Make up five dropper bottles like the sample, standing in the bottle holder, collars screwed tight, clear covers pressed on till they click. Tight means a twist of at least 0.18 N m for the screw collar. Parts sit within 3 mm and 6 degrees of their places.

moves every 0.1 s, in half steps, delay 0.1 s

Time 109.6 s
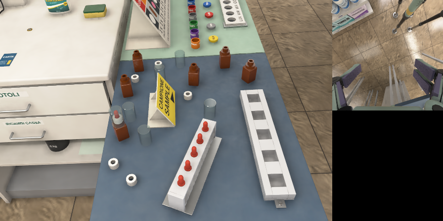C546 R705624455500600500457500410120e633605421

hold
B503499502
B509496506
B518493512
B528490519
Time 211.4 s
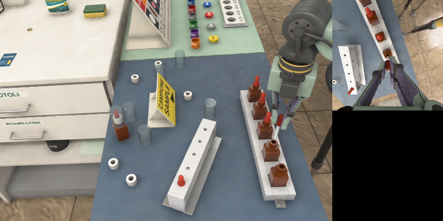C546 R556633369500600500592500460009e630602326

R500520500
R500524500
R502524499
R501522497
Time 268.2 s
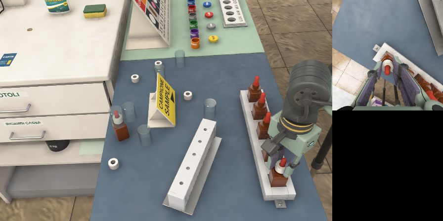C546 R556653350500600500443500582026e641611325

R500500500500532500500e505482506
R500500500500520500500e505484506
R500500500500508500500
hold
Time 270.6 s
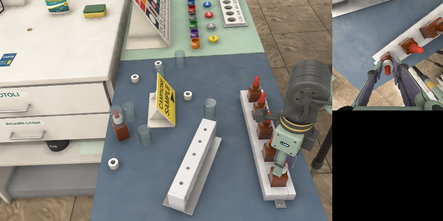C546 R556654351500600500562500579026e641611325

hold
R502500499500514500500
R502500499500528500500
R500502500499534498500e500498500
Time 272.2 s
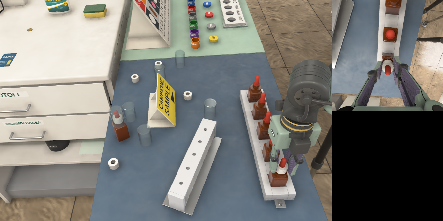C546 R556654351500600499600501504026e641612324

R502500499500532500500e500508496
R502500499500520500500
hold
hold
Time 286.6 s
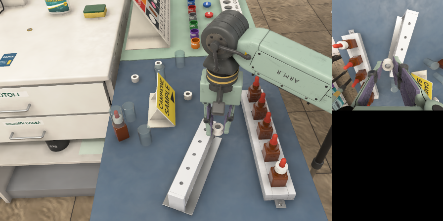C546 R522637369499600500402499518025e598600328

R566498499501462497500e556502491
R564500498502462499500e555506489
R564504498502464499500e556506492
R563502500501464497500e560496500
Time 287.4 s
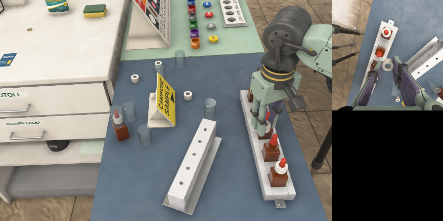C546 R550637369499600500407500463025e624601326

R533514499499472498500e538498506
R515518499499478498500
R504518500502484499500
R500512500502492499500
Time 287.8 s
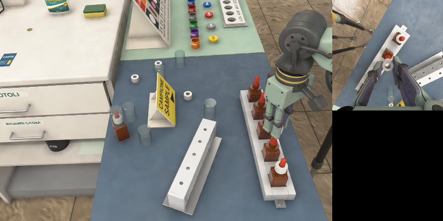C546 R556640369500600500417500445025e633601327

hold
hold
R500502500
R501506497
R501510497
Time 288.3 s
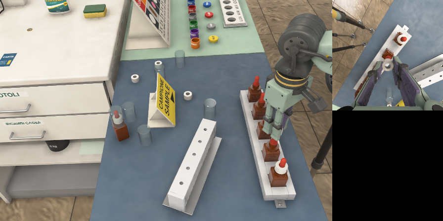C546 R556641369500600501418501443025e633601327

R502512499
R500516500
R499518498
R499520498
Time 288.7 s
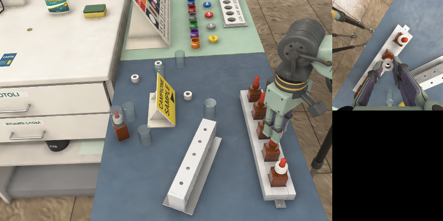C546 R557643369500600501418501443025e634602326

R501518497
R502512499
R500508500
R500504500
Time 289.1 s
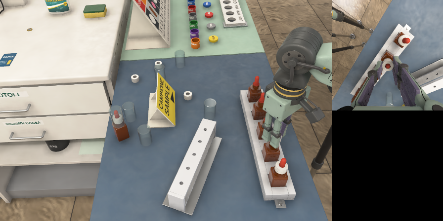C546 R557648369500600501418501443025e634604326

R500502500
hold
hold
R501502502
R501504502
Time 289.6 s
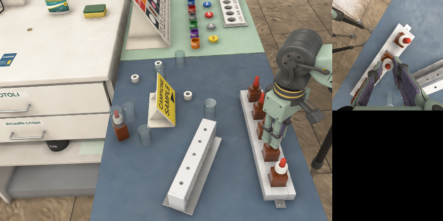C546 R557648369500600501418501443025e634604326

R501506502
R501508502
R498510501
R498510501
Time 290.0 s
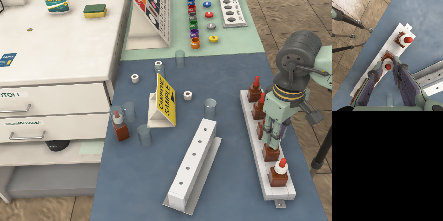C546 R557650369500600501418501443025e634605325

R501508502
R503506501
hold
hold
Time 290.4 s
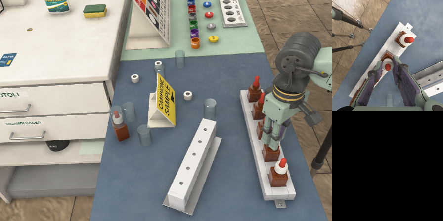C546 R557651369500600501418500443025e634605325

R500506500500516500500
R500506500500532500500
R500506500499538498500
R500506500499540498500e493512495
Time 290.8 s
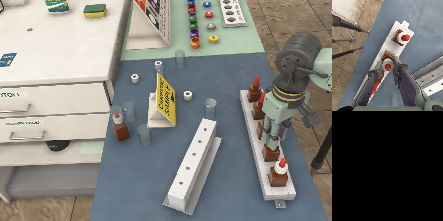C546 R557651369500600500410500456025e634607324

R500506500500540500500e503498501
R500506500500540500500e501504497
R500506500500540500500
R500506500500540500500
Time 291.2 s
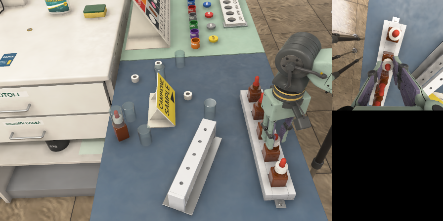C546 R557651369500600500401500484025e633608324

R500504500500540500500e493516495
R500504500500540500500e504494503
R500506500500538500500e503496501
R500506500500538500500e496508497
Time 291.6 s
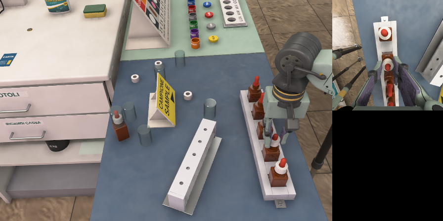C546 R557651369500600500401500513025e632610323

R500506500500540500500e502496504
R500506500500540500500e504494505
R500506500500540500500e496508497
R500506500500540500500e490516494
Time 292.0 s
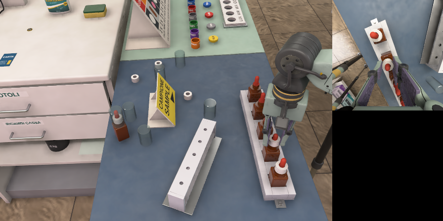C546 R557651369500600500409500541025e632609323

R500506500499540498500e501498502
R499506498499540498500e504492505
R499506498500540500500
R500506500502540499500
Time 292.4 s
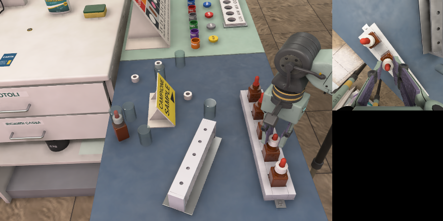C546 R557651369500600500425501566025e632610323

R500506500500540500500e503498501
R500506500500540500500e509488505
R500506500500538500500
R499506498500540500500e499502498
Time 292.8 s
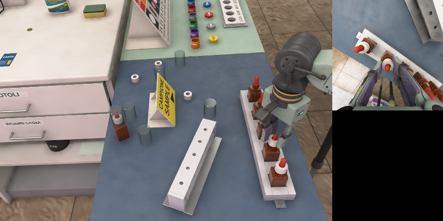C546 R557651369500600500447500585025e632610323

R499506498500540500500e506490504
R500506500500538500500e500502500
R500506500500540500500e491518495
R497506499499540498500e497504499
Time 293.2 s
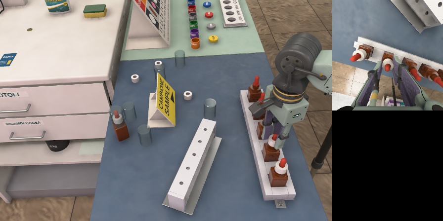C546 R557651369500600500473500596025e632610323

R497506499499540498500e504490505
R500506500500540500500
R500506500500540500500e498506496
R500506500500540500500e505490502
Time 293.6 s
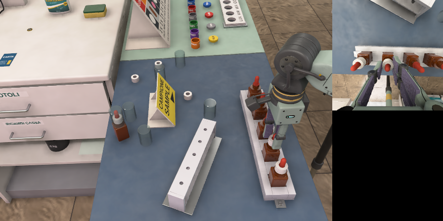C546 R557651369500600500502500600025e631611323

R500506500500540500500e504494503
R500506500500540500500
R500506500500540500500e496512495
R500506500500540500500e506492504
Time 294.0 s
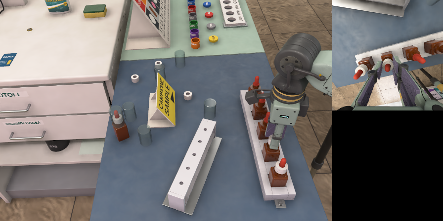C546 R557651369500600500531500595025e631611323

R500506500500540500500e504496503
R500506500500538500500
R498506501500540500500e493512495
R498506501500538500500e504490503
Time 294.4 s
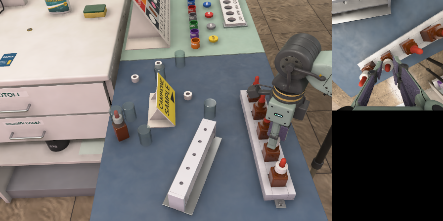C546 R557651369500600500554500584025e631611323

R500506500500522500500e507486505
Re504496503
R499506498500502500500
hold
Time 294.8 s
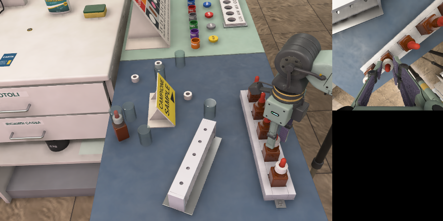C546 R556651369500600500568500573025e632609323

R498506501500504500500
R498506501500516500500
R500506500500530500500
R500506500500538500500e504496503
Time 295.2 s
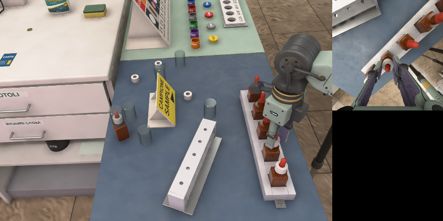C546 R556651369500600500572500569025e631610323

R500508500500540500500e507488505
R500506500498540501500e499506498
R498506501500540500500e493518495
R500506500500540500500e501498502
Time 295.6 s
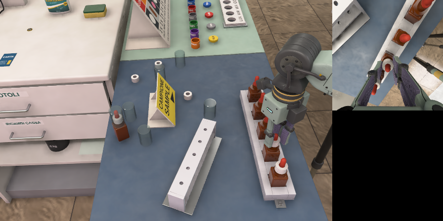C546 R556651369499600499590501543025e631610323

R500506500500540500500e506492504
R500506500500540500500
R499506498500540500500
R499506498500540500500e503498501
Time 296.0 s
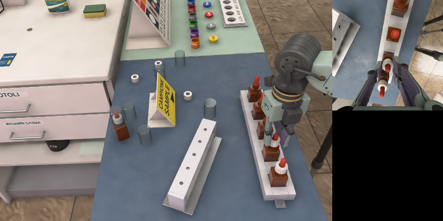C546 R556651369500600500599500515025e631611323

R500506500500538500500e507486505
R500504500500540500500e499502498
R500504500500540500500e500502500
R500504500500540500500e507490505
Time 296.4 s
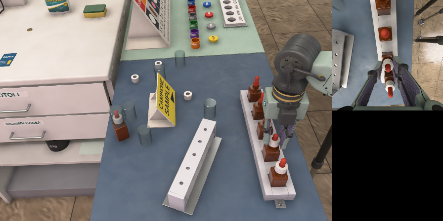C546 R556651369500600500599500486025e631611322

R500504500500540500500e503500501
R500504500500540500500
R499504498500540500500e496506497
R499504498500540500500e504490505
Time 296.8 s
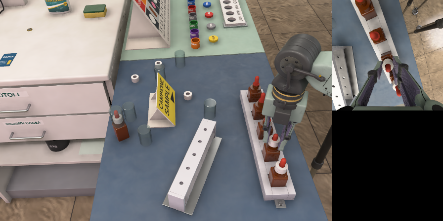C546 R556651369499600500591501458025e631612322

R500504500500538500500e501500502
R500504500500538500500e493516495
R500504500500540500500e497504499
R500506500498540501500e506490504
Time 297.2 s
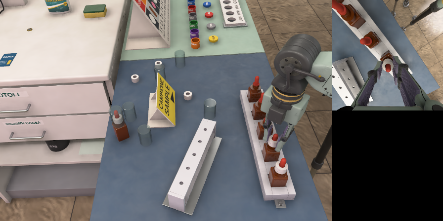C546 R556651369500600501575501434025e631612322

R500506500498538501500e500502500
R500506500500540500500e499506498
R500506500500540500500e506492504
R500506500500538500500e504496503
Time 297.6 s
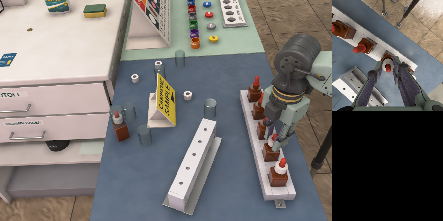C546 R556652369499600500555500417025e631611322

R500506500500540500500e496514495
R500504500500540500500e496512495
R500504500500540500500e504492503
R500506500500540500500e503496501
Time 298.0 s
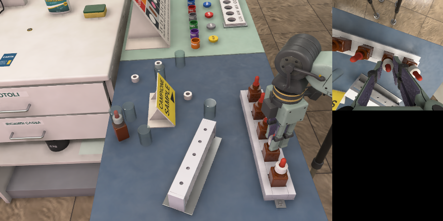C546 R556652369499600500525500403025e631612322

R500506500500540500500e496514495
R500506500500540500500e488524493
R499506498500538500500e487526491
R499506498500540500500e485526492
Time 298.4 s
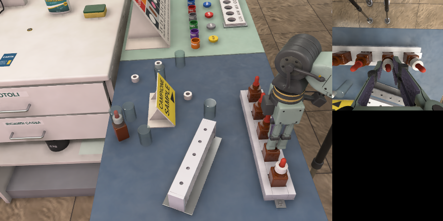C546 R556652369499600500496500400025e630613322

R497506499500540500500e485526492
R498506501500540500500e486524494
R498506501500536500500
R498506501500522500500
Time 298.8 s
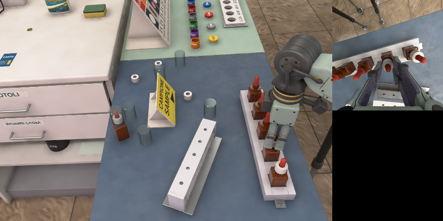C546 R556652369499600501468500405025e628618320

hold
R499506498500502500500
hold
R500506500500500500513
hold
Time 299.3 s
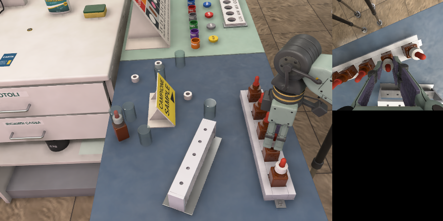C546 R556652369500600500462500408025e626620320

hold
hold
hold
R499500498
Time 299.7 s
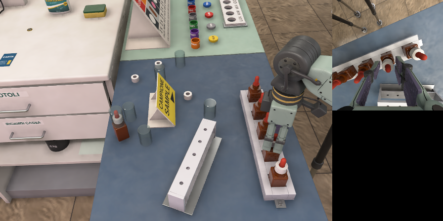C546 R556652369500600500462500408038e626620320

R499500498500496500500
R501500497500478500500
R502500499500454500500
R501500502500428500500e525456514
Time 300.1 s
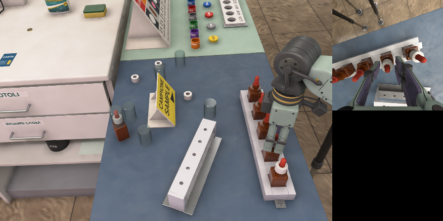C546 R556652369500600500473500404038e627619320

R500500500500408500500e530440521
R500500500500402500500e532438524
R500500500500400500500e529442528
R500500500500398500500e518468518
